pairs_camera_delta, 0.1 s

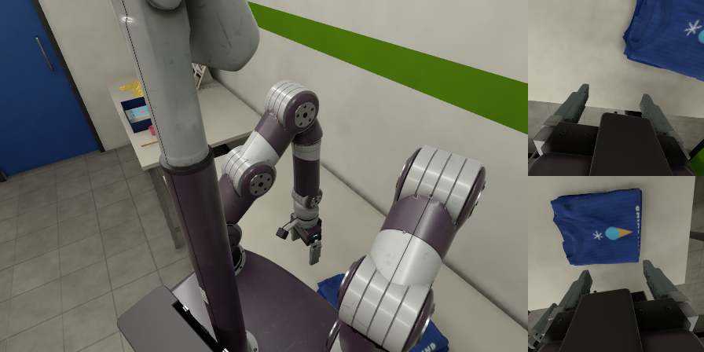R 341 294 778, 7 75 65, 43 57 -70, 94. L 125 223 958, 5 78 62, 44 54 -71, 94. Base. Camera 1034, -5 -78 -63

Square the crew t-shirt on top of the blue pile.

R: position x=-4 y=+21 z=-28 rotation rx=-0.5 ry=-0.4 rz=-0.2 | L: position x=-5 y=-4 z=-4 rotation rx=-0.1 ry=-0.1 rz=+0.1
